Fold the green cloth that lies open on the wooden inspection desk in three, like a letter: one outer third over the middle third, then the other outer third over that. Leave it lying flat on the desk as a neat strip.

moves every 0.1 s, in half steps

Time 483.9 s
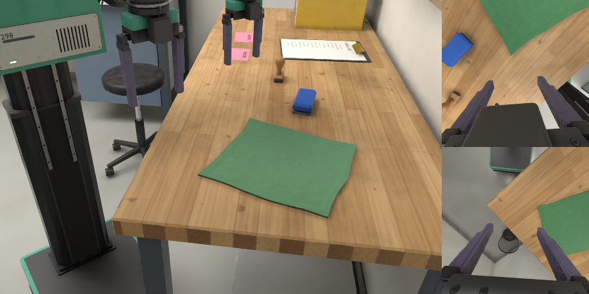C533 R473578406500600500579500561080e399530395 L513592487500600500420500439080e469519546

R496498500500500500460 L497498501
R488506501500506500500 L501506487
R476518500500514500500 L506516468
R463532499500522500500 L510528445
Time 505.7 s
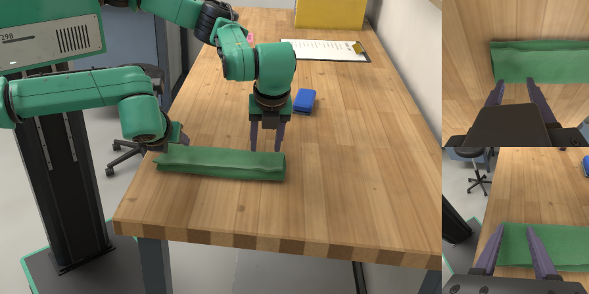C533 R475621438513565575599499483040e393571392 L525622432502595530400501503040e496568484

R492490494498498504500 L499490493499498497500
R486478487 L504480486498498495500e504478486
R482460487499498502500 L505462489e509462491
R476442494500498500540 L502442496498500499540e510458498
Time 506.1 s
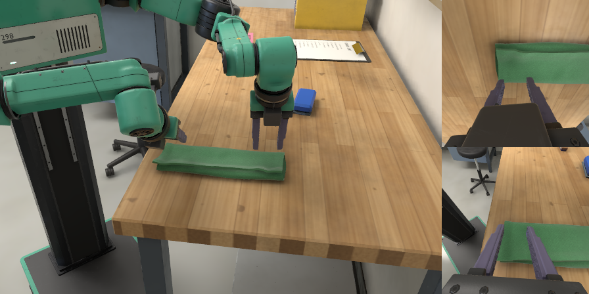C533 R473616436511566574599501484040e392569390 L526618430504596529400503502040e497564483

R470430499 L501430503500500500500e509450500
R462424501 L502424505e507446499
R460422497 L503422503e503446497
R457422498 L503422503e501450492
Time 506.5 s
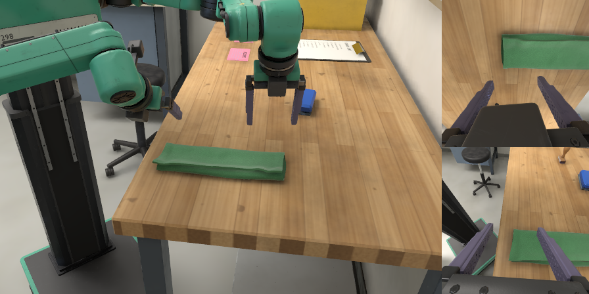C533 R466600436512566574599500484080e385563384 L527602431504596529400503502080e499553483

R457426498e485484489 L505424502e498450490
R459430499e472474485 L505428504e495446491
R465444500 L505442504e493452490
R474458499 L501458503e493466492
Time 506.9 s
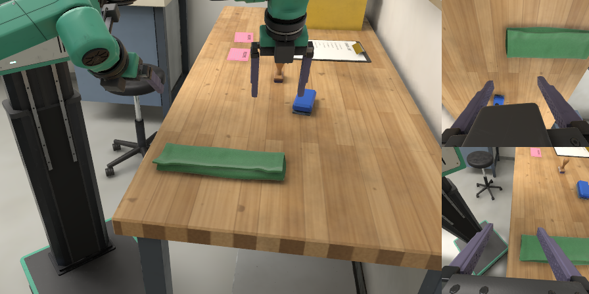C533 R458586436512566574599500484080e378558380 L529587431503596529400503502080e499542482

R485476500 L499476502e495480491
L499490502
R499498502
hold
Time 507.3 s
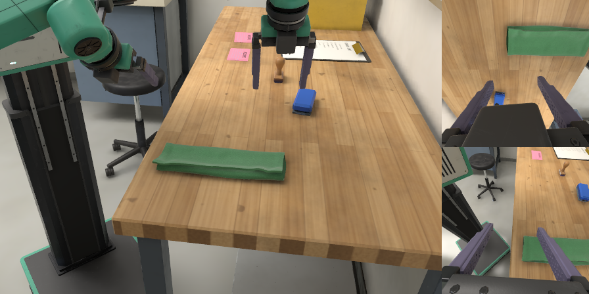C533 R456583435511566574599500485080e377557380 L529584431503596529400503502080e498539482

hold
hold
R495498502
L496500500
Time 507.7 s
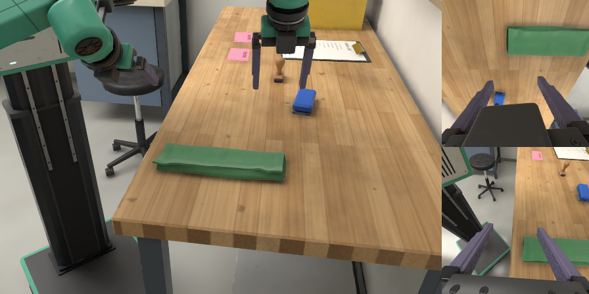C533 R456583436511566574599500485080e377557380 L529584431504596529400503502080e498539482

hold
hold
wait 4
L497498503
hold
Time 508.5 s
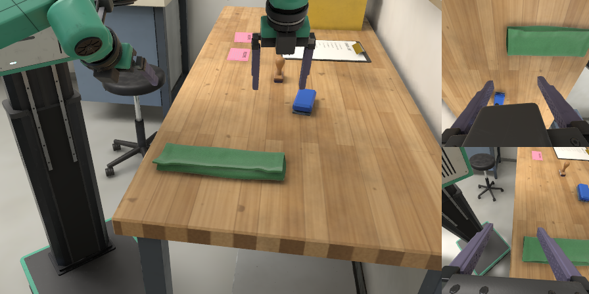C533 R456583436511566574599500485080e377557380 L529584431504596529400503502080e498539482

hold
hold
hold
hold
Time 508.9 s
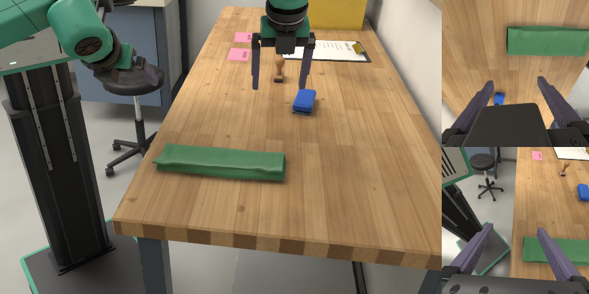C533 R456583436511566574599500485080e377557380 L529584431503596529400503502080e498539482

hold
hold
hold
hold
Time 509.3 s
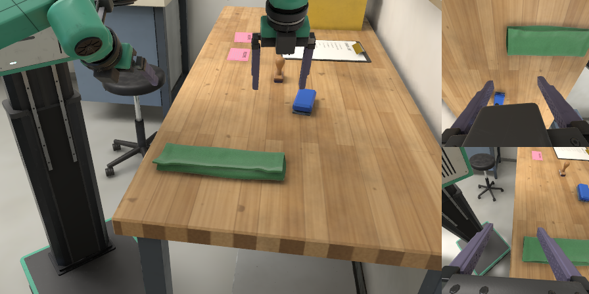C533 R456583436511566574599500485080e377557380 L529584431503596529400503502080e498539482

done
